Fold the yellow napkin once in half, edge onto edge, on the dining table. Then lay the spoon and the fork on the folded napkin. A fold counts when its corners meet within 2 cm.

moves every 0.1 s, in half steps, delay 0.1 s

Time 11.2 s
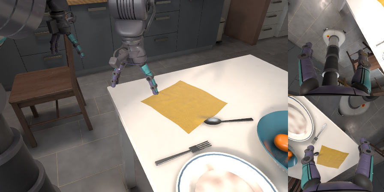C535 R494556342500600500408500538083t500450596i508549597m492549597e489458334 L444554385500600500592500462083t500550596i508451597m492451597e396486397

hold
R504498507500502500500t500504500i500496500m500496500 L499498496500504500500t500496500i500504500m500504500
R508496521500504500500t500505500i500495500m500495500 L496496493502510499500t500493500i500507500m500507500
R517494539500508500500 L493492489503516497500t500490500i500510500m500510500
R523492556500514500500t500504500i500496500m500496500 L491488484505524497500t500489500i500511500m500511500
R528490567500516500500t500504500i500496500m500496500 L490486480507528496500t500491500i500511500m500511500
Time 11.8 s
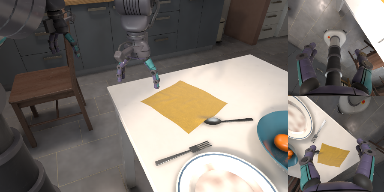C535 R498555350500600500410500544076t500456596i508543597m492543597e491459334 L443553383502600502587500451067t500540596i508461597m492461597e395484397

R532488574500518500500t500503500i500501500m500501500 L488484478507530496500t500493500i500511500m500511500
R533488578500518500500t500512502i500490502m500490502 L486484479505532497500t500495500i500511500m500511500
R533488578502518499500t500499500i500499500m500499500 L488484478505534497500t500495500i500511500m500511500
R533486578502518499500t500504500i500496500m500496500 L488486478507532496500t500494500i500505500m500505500
R534486580500518500500t500520498i500484500m500484500 L488486478507532496500t500492500i500505500m500505500
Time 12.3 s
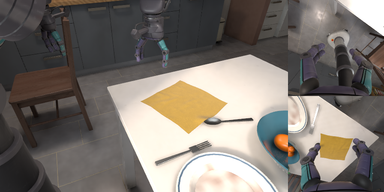C535 R507552371500600500419500559065t500461597i508538598m492538598e494465339 L440548377507599508568501427043t500531596i508476597m492476597e393479396

R534488580500518500500t500498499i500502499m500502499 L488486478507532496500t500492500i500504500m500504500
R534488580500518500500 L488484478507532494500t500500499i500501500m500501500
R532488574502518499500 L488484478505532495500t500489497i500512497m500512497
R530490566501516498500 L489486480505530497500t500498500i500501500m500501500
R525492553501512498500 L491490484506524498500t500494499i500504499m500504499
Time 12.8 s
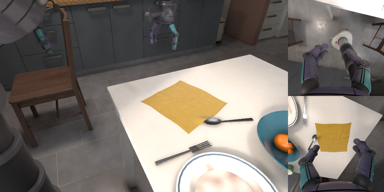C535 R516549392500600499430500572068t500460596i508539597m492539597e495477349 L437544371515598511543503410025t500520595i508484596m492484596e391475395

R517492539502508499500 L493492489504516499500t500501501i500496501m500496501
R510494522500504500500 L496494493502510499500
R503498510500502500500
hold
hold
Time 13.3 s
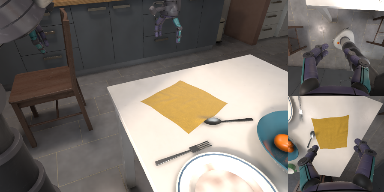C535 R518548398500600500433500575069t500460596i508540597m492540597e495482353 L436543369516598511535505406030t500521596i508480597m492480597e390474394

hold
R499502498 L500502500
R500510500e498508501 L500510500e498512501
R500520500e498520501 L500520500e498522501
R500528500e500530500 L500528500e498530501
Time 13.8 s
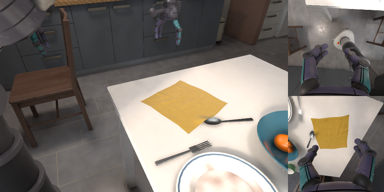C535 R518551398500600500433500575069t500460596i508540597m492540597e494485353 L436546369516598511535505407030t500521596i508480597m492480597e391477394

R500536500e500536500 L499536498e500536500
R499544498e500542500 L499546498e502542501
R499550498e501546502 L500550500e502546501
R500548500e501546502 L500548500e501544502
R500542500e500542500 L498542501e500542500
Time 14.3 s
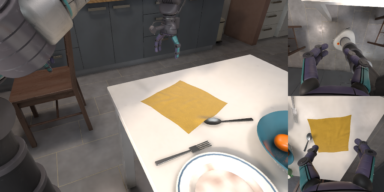C535 R518563398500600500433500575069t500460596i508540597m492540597e494496353 L436558369516598511535505407030t500521596i508480597m492480597e391489395

R500538500e500540500 L498540499e498540501
R500538500e500540500 L499540498e500540500
R500540500e500540500 L500542500e500540500
R500540500e500540500 L500540500e498540501
R500540500e500540500 L500540500e498540501
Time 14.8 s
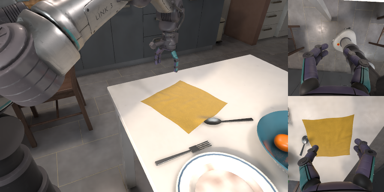C535 R518574398500600500433500575069t500460596i508540597m492540597e494508353 L436570369516598511535505407030t500521596i508480597m492480597e391500395

R499538498e499538498 L500538500e498540501
R499540498e501540498 L500538500e498540501
R500540500e500542500 L500540500e500540500
R500540500e500542500 L500542500e500542500
R498540501e500542500 L499542498e500542500
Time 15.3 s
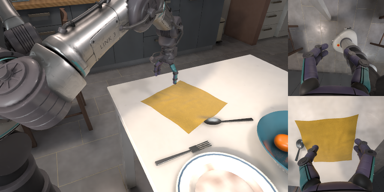C535 R518586398500600500433500575069t500460596i508540597m492540597e495519353 L436581370516598511535505407030t500521596i508480597m492480597e391511395

R498542501e500542500 L499542498e500542500
R500540500e500540500 L500540500e498540501
R500540500e500540500 L500540500e498540501
R500540500e500540500 L500540500e498540501
R500538500e500540500 L500538500e498540501
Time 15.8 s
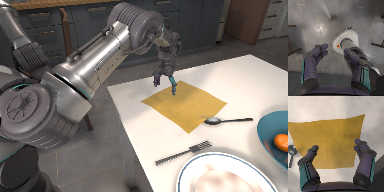C535 R518597398500600500433500575069t500460596i508540597m492540597e495531353 L436593369516598511535505407030t500521596i508480597m492480597e391523395

R499538498e500538500 L500538500e498540501
R499534498e499536498 L499534498e496538499
R500526500e499532498 L499526498e493532498
R500516500e499520498 L500516500e496520499
hold
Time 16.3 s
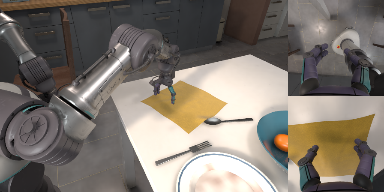C535 R518605398500600500433500575069t500460596i508540597m492540597e494539353 L436600369516598511535505407030t500521596i508480597m492480597e390531394

hold
hold
hold
R500514500
R500526500
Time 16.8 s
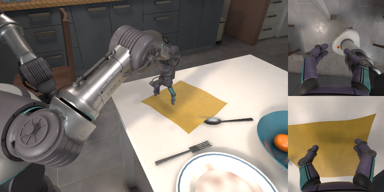C535 R518606398500600500433500575069t500460596i508540597m492540597e494540353 L436601369516598511535505407030t500521596i508480597m492480597e390532394

R500526500
R500524500
R499522498
R499518498
R500510500
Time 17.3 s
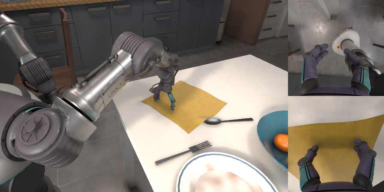C535 R518613398500600500433500575069t500460596i508540597m492540597e495544354 L436601369516598511535505407030t500521596i508480597m492480597e390532394

R497502503
R484500509500504500500
R469500517500508500500
R458500522500510500500
R453500525500512500500
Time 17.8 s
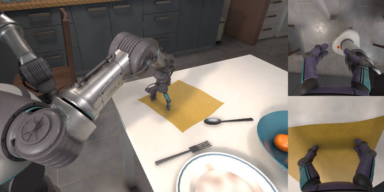C535 R512613401500600500437500578069t500459596i508540597m492540597e492544357 L436601369516598511535505407030t500521596i508480597m492480597e390532394

R451500527500514500500
R450500528500514500500
R450500528500512500500
R450500528500512500500
R449500526500512500500
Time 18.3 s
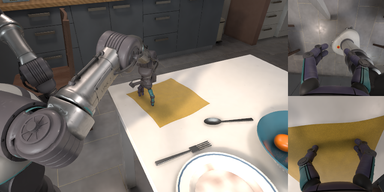C535 R498613409500600500447500585069t500459596i508540597m492540597e483545362 L436601369516598511535505407030t500521596i508480597m492480597e390532394

R449500526500514500500
R451500527500514500500
R451500527500512500500
R450500528500512500500
R451500527500512500500
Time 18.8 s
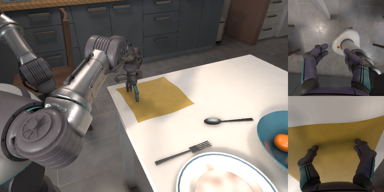C535 R485613416500600500458500591069t500459596i508540597m492540597e474549366 L436601369516598511535505407030t500521596i508480597m492480597e390532394

R458500522500510500500
R467500517500510500500
R480500511
hold
hold
